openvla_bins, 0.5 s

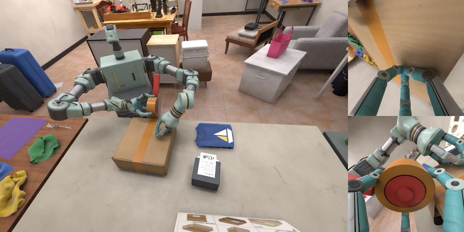R -123 -54 905, 98 9 -18, -3 95 30, 100, tips 0 -60 147, 52 25 147, -50 26 147. L -79 97 822, -56 71 43, 77 25 59, 0, tips 0 1 144, 4 -7 147, -6 -6 147. Base. Camera 1561, -7 -70 -71

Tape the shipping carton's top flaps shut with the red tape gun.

128 129 127 133 129 127 152 128 128 128 128 129 128 128 127 127 128 128 128 128 128 128 71 128 128 128 128 128 128 128 128 128 128 128 128
